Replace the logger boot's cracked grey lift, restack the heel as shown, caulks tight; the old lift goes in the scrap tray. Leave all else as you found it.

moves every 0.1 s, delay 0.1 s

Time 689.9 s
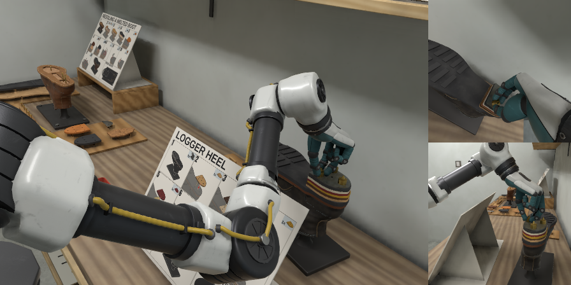C526 R566606430500600501590499543004t514537624i524555625m506556625r490541558l479540553e511593354

R498501500499556501500t502508498i498494499l500501499
R498502500499551500500t502507498i499495499m500497499r500501499
R497503500498545500500t503504499i500497499m500498499r499501499
R496504500498532501500t503502499i500499499m500499499r499501500
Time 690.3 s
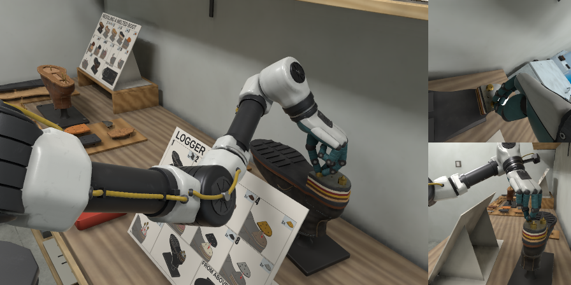C526 R566605430501600502594500467000t513539623i523552625m506555625r490542556l479542551e498586377

R496504500499516501500t503501500r500500501l500500501
Rt502500500m500499500r500499503l500499502
Rt501502500m500498500r500499503l500499503
Rt501504499i499498500m500497499l500499501
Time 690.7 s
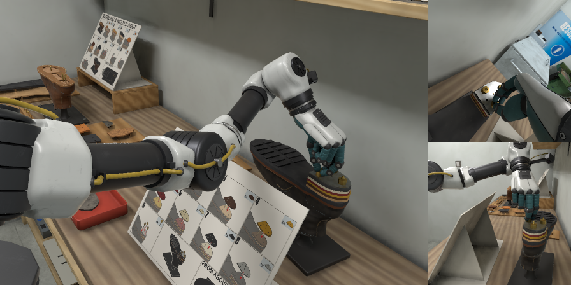C526 R566605430501600501580500440000t514539623i524552624m506556624r490542557l478541552e496577384

R497504500499497501500t501504499r500501500
R497503500499486501500t501501500i500502500m500500499r500500501l501500501
R497504500499473501500t501494501i500508501m501505500r500499504l501499504
R498503499499460501500t500490502i501512501m501508501r501497504l500499502
